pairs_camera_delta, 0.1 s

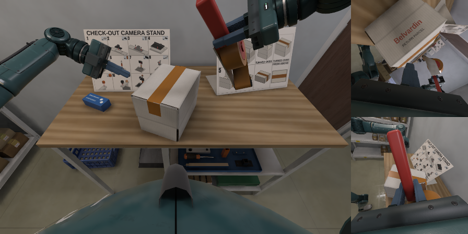R 110 -200 370, -79 10 61, 13 -94 32, 22. L -171 -149 502, 88 39 27, 46 -85 -25, 0. Base. Head 0 48. Camera 1358, 0 -67 -74

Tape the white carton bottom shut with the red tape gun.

R: position x=+20 y=-3 z=+27 rotation rx=-2.0 ry=+5.2 rz=-4.0 grip=-22 | L: position x=-2 y=+2 z=-2 rotation rx=-5.0 ry=-0.6 rz=-2.2 | base forward=+0 left=+0 turn_left=+0.0
